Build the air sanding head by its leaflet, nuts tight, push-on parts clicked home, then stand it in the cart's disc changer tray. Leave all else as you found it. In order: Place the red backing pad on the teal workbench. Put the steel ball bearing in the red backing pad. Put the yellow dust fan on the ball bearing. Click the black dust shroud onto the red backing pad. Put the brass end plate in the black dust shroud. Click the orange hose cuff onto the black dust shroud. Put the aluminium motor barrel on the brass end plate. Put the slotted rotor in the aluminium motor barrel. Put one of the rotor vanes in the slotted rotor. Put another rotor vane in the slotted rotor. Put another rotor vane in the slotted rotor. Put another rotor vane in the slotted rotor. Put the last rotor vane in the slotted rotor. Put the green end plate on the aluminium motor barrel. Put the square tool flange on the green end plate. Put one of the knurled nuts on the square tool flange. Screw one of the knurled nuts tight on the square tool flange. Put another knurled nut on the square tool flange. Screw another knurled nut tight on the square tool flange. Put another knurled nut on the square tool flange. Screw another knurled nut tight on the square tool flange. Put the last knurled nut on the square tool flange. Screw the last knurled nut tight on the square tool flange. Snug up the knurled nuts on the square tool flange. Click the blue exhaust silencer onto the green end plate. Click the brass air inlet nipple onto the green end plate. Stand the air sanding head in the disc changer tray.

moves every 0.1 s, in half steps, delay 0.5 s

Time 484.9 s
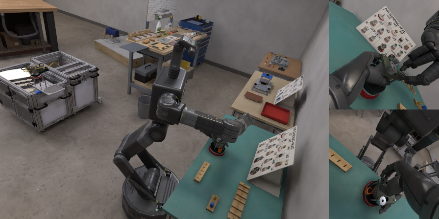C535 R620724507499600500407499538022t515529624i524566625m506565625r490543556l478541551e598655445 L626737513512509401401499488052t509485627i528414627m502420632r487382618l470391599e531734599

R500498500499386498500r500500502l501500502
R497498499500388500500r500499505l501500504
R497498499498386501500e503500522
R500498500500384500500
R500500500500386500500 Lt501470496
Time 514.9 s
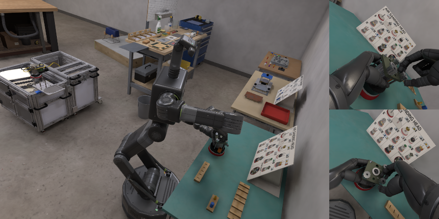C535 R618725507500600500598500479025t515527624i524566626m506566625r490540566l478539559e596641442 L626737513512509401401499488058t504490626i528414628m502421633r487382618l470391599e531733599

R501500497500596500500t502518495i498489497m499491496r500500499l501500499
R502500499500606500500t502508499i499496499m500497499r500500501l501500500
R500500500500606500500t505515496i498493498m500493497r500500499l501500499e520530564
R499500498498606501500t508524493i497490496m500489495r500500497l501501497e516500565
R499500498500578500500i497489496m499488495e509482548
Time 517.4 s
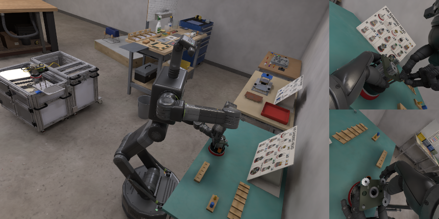C535 R618725507499600500447499415012t502534623i525560626m507561626r490541558l477541553e603651464 L626737513512509401401499488058t504490626i528414628m502421633r487382618l470391599e531733599

Rm500507499l501500503
Rm500504500
Rr500500501
hold
hold
hold
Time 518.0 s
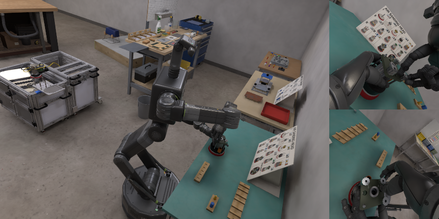C535 R619725507500600500446500416021t512529624i524564625m506564625r490541564l478539558e603651465 L626737513512509401401499488058t503490626i528414628m502421633r487382618l470391599e531733599

R501478497l501500500
R501456494e493452497
R504442471500492500500e490434482
R507444444500484500500e484442455
R511472407500476500500e478464426
R513504379500470500500e472480410
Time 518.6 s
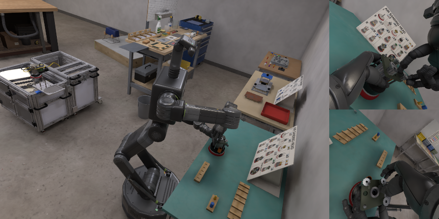C535 R619724507500600500447500415027t514527624i524568625m506568625r490540566l478539559e603651464 L626737513512509401401499488055t503488626i528414628m502422632r487382618l470391599e531733599

R515522368500468500500e465482407
R518524368500468500500e459486409
R515526370500466500500e454490413
R513526367498466501500
R517526369498466501500
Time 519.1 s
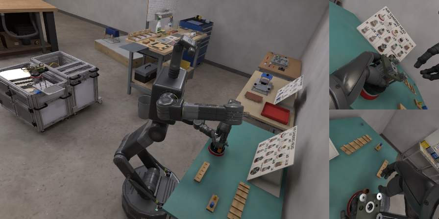C535 R621714492500600500459500409028t515526624i524568625m506568625r490540566l478539560e600638455 L626737513512509401401499487055t503488626i528413628m502422632r487382618l470391599e530734598

R522526373500466500500
R520524371499466498500e430532412
R518522368499466498500e416550407
R517524369499468498500e415548420
R519526373499468498500e422546437
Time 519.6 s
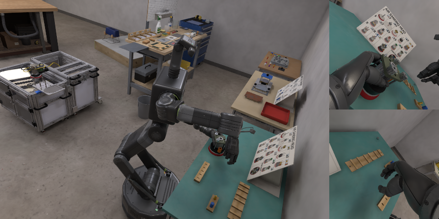C535 R625721457500600500488500401028t515526624i524568625m506568625r490540566l478539560e589635431 L626737513512509401401499487055t503488626i528413628m502422632r487382618l470391599e530733599

R523528375499468498500e430538451
R526528372499466498500e443524464
R525526371499466498500
R525524368501466497500e456528479
R525524371501468497500e468532486
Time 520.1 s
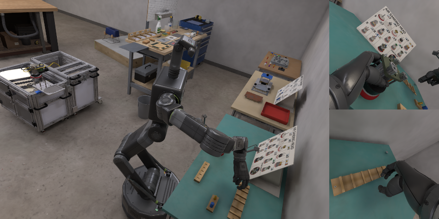C535 R630728422499600501519501402028t515526624i524568625m506568625r490540566l478539560e569643409 L626737513512509401401499487055t503488626i528413628m502422632r487382618l470391599e530733599

R523524372499468498500 Le507500507
R522524380499470498500
R518524393501472497500
R514522422499480496500
R510522452498488497500
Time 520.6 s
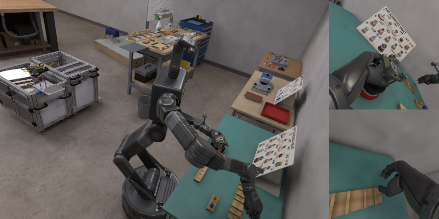C535 R636735388499600501549501413028t515526624i524568625m506568625r490540566l478539560e555651400 L626737513512509401401499487055t503488626i528413628m502422632r487382618l470391599e530733599

R507514478
hold
hold
R502496503499500498500
hold
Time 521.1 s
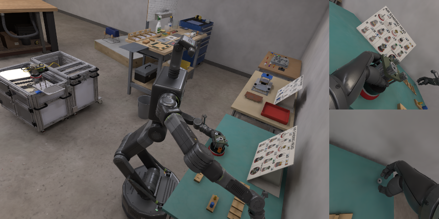C535 R640743361499600501568501427028t515526624i524568625m506568625r490540566l478539560e555659400 L626737513512509401401499487055t503488626i528413628m502422632r487382618l470391599e530733599

R501498502
Rt500497500i500503500m500503500
Rt500496500i500504500m500504500
hold
hold
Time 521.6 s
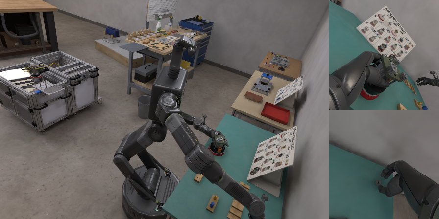C535 R640744359500600500569500428028t515526624i524568625m506568625r490540566l478539560e557661401 L626737513512509401401499488055t503488626i528413628m502422632r487382618l470391599e530733599

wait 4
R499498506
hold
hold
R501496502
hold
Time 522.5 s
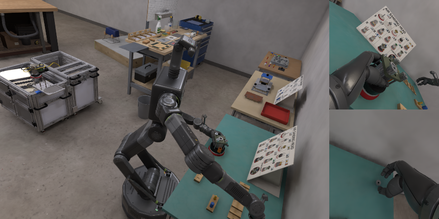C535 R641744359500600500569500428035t514522624i524572625m506572625r490540566l478539560e557661401 L626737513512509401401499488055t503488626i528413628m502422632r487382618l470391599e530733599

R501500502
R501516502
R501532502501500502500
R501534502
R501530502
R499516503
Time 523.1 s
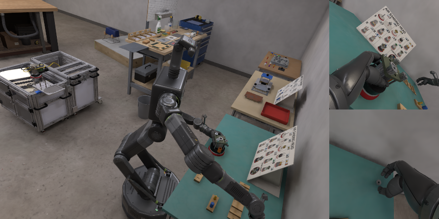C535 R640744360500600500569500428035t514522624i524572625m506572625r490540566l478539560e557661401 L626737513512509401401499488055t503488626i528413628m502422632r487382618l470391599e530733599

R498504501
hold
hold
Rt501503500i500498500m500498500
Rt501508500i500493500m500492500
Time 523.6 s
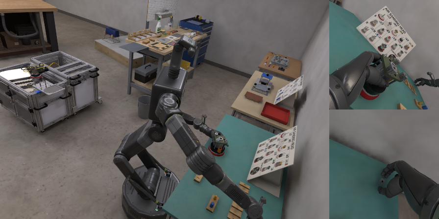C535 R641751360499600500569501428035t514522624i524572625m506572625r490540566l478539560e560665403 L626737513512509401401499488055t503488626i528413628m502422632r487382618l470391599e530733599

Rt500509500i500491500m500491500
Rt501509498i499496499m500496498r500500499l501500499
Rt500499500i500499500m500499500r500500501l501500500
Rt500502500i500496500m500496500
Ri500497501m500497501
Ri500496500m500496500r500500499
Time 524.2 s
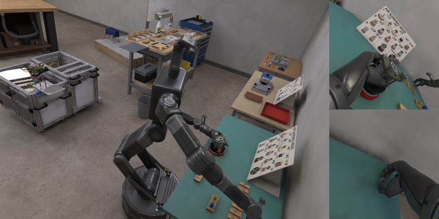C535 R640752360500600500569501428030t515525624i524569625m506569625r490540566l478539560e560665403 L626737513512509401401499488055t503488626i528413628m502422632r487382618l470391599e530733599

Rt500507498i499496498m500496498
Rt502521493i498488496m500489495r500500497l501500498
Rt500504500i500497500m500497500r499500500l501500500
R501496502t501512497i499493499m500494498r500500499l501500499
R499480503t502524492i498487496m499488495r500501498l501501498
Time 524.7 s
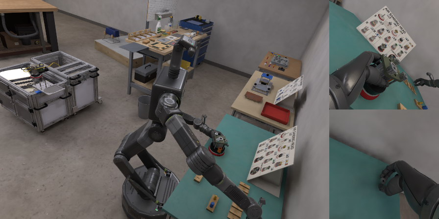C535 R641751360500600500569500428019t515529624i524563626m506563626r490540567l478539560e560665403 L626737513512509401401499488055t503488626i528413628m502422632r487382618l470391599e530733599

R499460506t500503499i500497499m500498499r500500501l501500501
R498448536500496500500t500513497i499492498m500493498r500501500l501500500
R499446576500490500500t501521493i498488496m499489495r500501498l501500498
R496454610500488500500t501523492r500500497
R492464625500488500500t500503499i499498499m500498499r500500502l501500502e466466487
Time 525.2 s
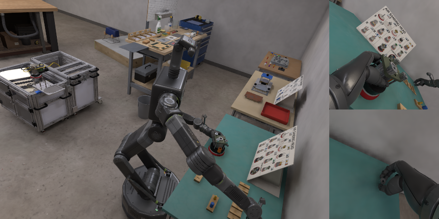C535 R641751360499600500569501428018t515529625i524562626m506562626r490540565l478539559e560665403 L626737513512509401401499488055t503488626i528413628m502422632r487382618l470391599e530733599

R491470635500486500500t500510497i499495498m500495498r499500502l501500502e480474492
R495472633501486502500t501516495i498492497m500492497r499501498l501501499
R496472634501486502500t501519494i498490497m500491496r500500497l501500497
R497470636503484501500t501521494i498489497m500490496r500500497l501500498
R496470639501484502500r500500497l501501498
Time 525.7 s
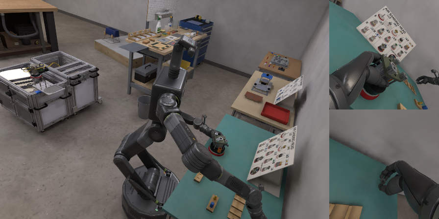C535 R640740373500600500573500431017t515530625i524561626m506561626r491540563l478540557e552657398 L626737513512509401401499488055t503488626i528413628m502422632r487382618l470391599e530733599

R496470639501486502500l501501498e539482514
R497470636500486500500t501519494i498490496m500491496r500500497l501501498
R499470635500486500500t501516495i498491497m500492497r500500497l500501498
R499470632501486502500t501514496i498492497m500493497l500501498
R497472633501484502500t501513496i498493498r499501498l500501498
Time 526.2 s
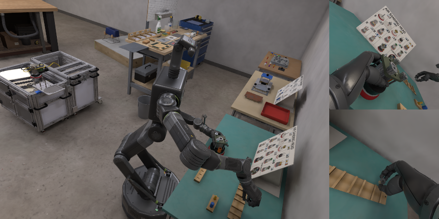C535 R638733408500600500581500441017t515530624i524562626m506561625r490540562l478540556e550652398 L626737513512509401401499488055t503488626i528413628m502422632r487382618l470391599e531733599

R496472634501484502500e569482547
R496472634501486502500i499493498r499501499e575482555
R495472637500486500500t501515496r500501499l501500499e577482566 Le508500512
R494474638500486500500t501516495i499491497m500492497
R492474637500486500500r500502499
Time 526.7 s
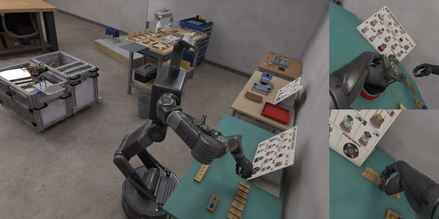C535 R637725444500600500588500452017t515530625i524562626m506561626r491540558l477541553e562649404 L626737513512509401401499488055t503488626i528413628m502422632r487382618l470391599e530733599

R496468634500486500500
R495470630501486502500
R494474625501486502500
R496498610500488500500
R497524594502490499500
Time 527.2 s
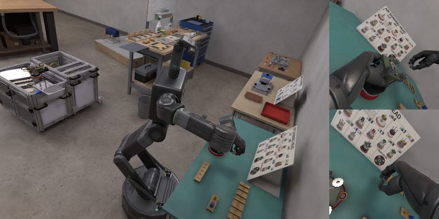C535 R636718480500600500593500464017t515530625i525562626m506561625r491541556l477542551e582645420 L626737513512509401401499488055t503488626i528413628m502422632r487382618l470391599e531734599

R497540556502494499500
R496538519r499501500
R498524501
hold
hold
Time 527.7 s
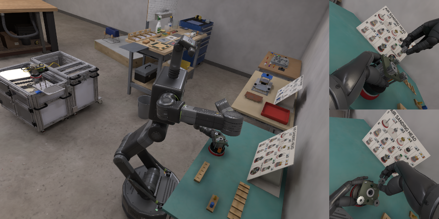C535 R634712513499600500597501476017t515530625i525561626m507561626r491542556l477542551e597643444 L626737513512509401401499488055t503488626i528413628m502422632r487382618l470391599e530734599

hold
Rm499492497
hold
R499498496
hold
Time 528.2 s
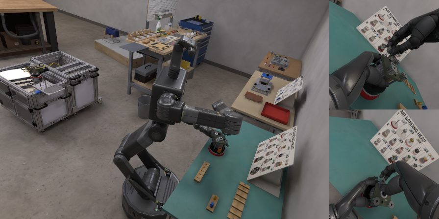C535 R634720521500600500598500479017t515530625i525561626m507562626r490542556l477542551e600648451 L626737513512509401401499488055t503488626i528413628m502422632r487382618l470391599e530734599

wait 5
R501506497
R502510496
R502510496
R501508497
R499508498
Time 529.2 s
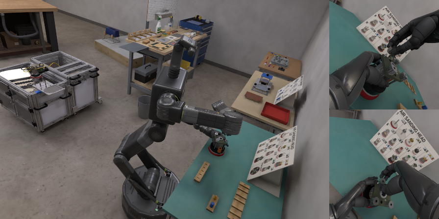C535 R634720521500600501598500479017t515530624i525561626m506562626r490543556l476542551e600648450 L626737513512509401401499488055t503488626i528413628m502422632r487382618l470391599e530734599

R499508498t502517496
R499508498t502518495i498491497m500491496 Lt501465497
Rt502519494
R499508498 Lt500466497
hold
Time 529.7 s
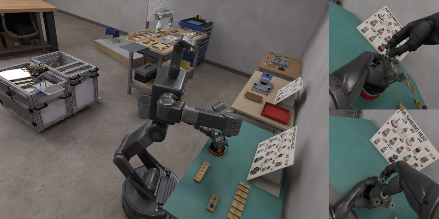C535 R634722520500600501598500479017t515530624i525561626m506561626r490543556l476542551e600649450 L626737513512509401401499488058t503490626i528413628m502421633r487382618l470391599e531734599

Rt502518495
hold
hold
hold
R496504501
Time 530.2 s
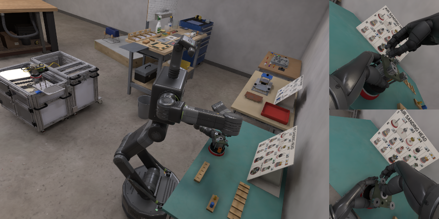C535 R634722520500600501598500479017t515530624i525561625m506562626r490543556l476542551e600649450 L626737513512509401401499488058t503490626i528413628m502421633r487382618l470391599e531734599

R494502502
R494504502
R498504501t502518495
Rt502517495i498492498m500492497 Lt501466497
Rt502516495
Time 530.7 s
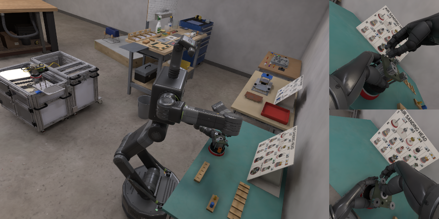C535 R634722520500600501598500479017t515530625i525561625m506561625r490543556l476542551e600649450 L626737513512509401401499488058t502490626i528413628m502421633r487382618l470391599e531734599

R501498497i498493498 Lt500466497
Rt501515496m499493497
Rt501513497i498493498
hold
hold
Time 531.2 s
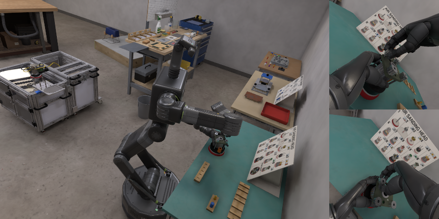C535 R633723521500600501598500479017t515530625i525561626m507562626r490543556l476542551e600650451 L626737513512509401401499488058t502490626i528414628m502421633r487382618l470391599e531734599

Rm500494498
Rt501512497i499494498
hold
Rt501511497
Rm500495498
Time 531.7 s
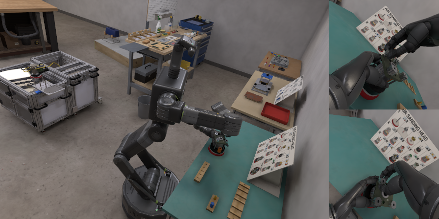C535 R633723521500600501598500479017t515529625i524561626m506561625r490543556l476542551e600650451 L626737513512509401401498488058t502490626i528414628m502421633r487382618l470391599e531734599

R500502500
R500506500 Lt500466497
hold
Rt501512497m500495498
Rt501513496m500494498
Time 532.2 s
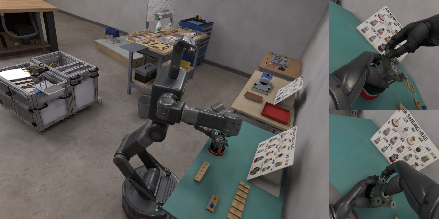C535 R633723520500600501598500479017t515529625i524561626m506561626r490543556l476542551e600650451 L626737513512509401401498488058t501490626i528414628m502421633r487382618l470391599e530734599

Rt501514496i499494498 Lt500466497
hold
Rt501515496i498493498
Ri498493498
Rl501500500
Rm500494498
Rt501512497i499493498
hold
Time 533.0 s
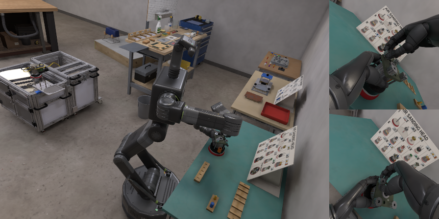C535 R633724521500600500598500479014t515531624i524560625m506560625r490543556l477542551e600650451 L626737513512509401401498488055t501488626i528414628m502422632r487382618l470391599e530734599

R499500498500506500500t501511497i499494498m500495498
R500500500498542501500t501510497m500496498
R501500502498582501500t501509498i499495499
R499500503500604500500t501508498i499496499m499497499
R499500503500608500500t501509498r500500501l501499501e509572572
R501502502500608500500t502508498
R500502500500608500500r500499501e502538569
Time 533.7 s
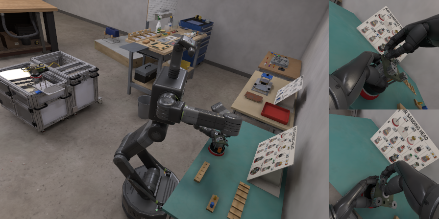C535 R633724521500600500597500477014t515531625i524560625m507560625r490543556l478542551e601650451 L626737513512509401401498487055t500488626i528414628m503422632r487382618l470391599e530734598

R500502500498606501500t503507498r500499501e502494567
R501500502500598500500l500500501e502480555
R501500502500562500500r500500501
R500500500500524500500t502509498i499495499m500495498
Rt502509498i499493498m500494497r500501499l501500499
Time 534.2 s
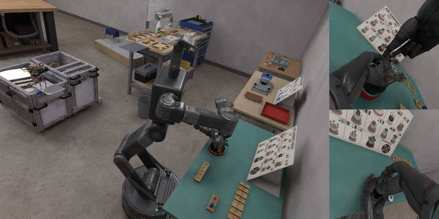C535 R634724521500600501545501411015t514531624i524560626m506561626r490543557l478541552e603663469 L626737513512509401401498487055t500488626i528414628m503422632r487382618l470391599e530733598

Rt502510498
Rt502507498i499495498m500496498l500501499
Rt501502500i499499500m500499500r500499500l500500501
Rt500499500i500501500m500501500r500499501
Rt500499500i500501500m500501500
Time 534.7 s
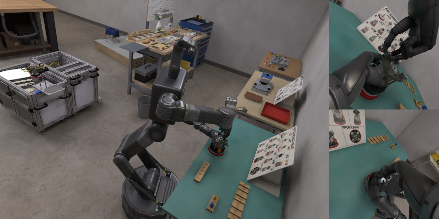C535 R634724521500600500479499402015t514531624i524561626m506561626r490542558l478541553e604662480 L626737513512509401401498487055t500488626i528414628m503422632r487382618l470391599e530734598

Rt500498500i500502500m500502500
R502500499t500497500i500502500m500502500
Rt500495500i500506500m500505500r500500501l500500501
Rt500497500r500500503l500499503
Rt501499500i499503500r500500504l500499504
Rl501499504
R499498498500492500500r500500502l501499503
R499500498500456500500r500500502l501499502
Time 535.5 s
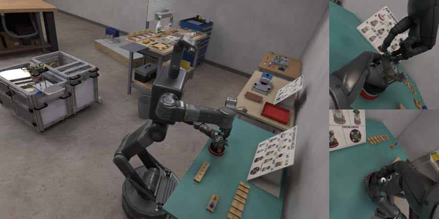C535 R634724521500600500479500402020t514529625i524563626m506564626r490542558l478541553e604662480 L626737513512509401401498487055t500488626i528414628m503422632r487382618l470391599e530734598

R499500498500416500500e502492460
R498498497501396502500r500500502l500500501e499502440
R499498498501392502500r500499501e498502433
R501498497502394499500r500499501
R499498498502392499500r500499501
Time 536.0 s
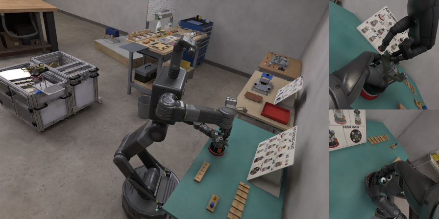C535 R634724521500600500482500402027t515526625i523568626m506568626r490542563l479539558e604661480 L626737513512509401401498487055t500488626i528414628m503422632r487382618l470391599e530734598

R499496498500392500500e484480414
R499498498500392500500
R501500497500392500500
R501500497500394500500
R501500497501394502500
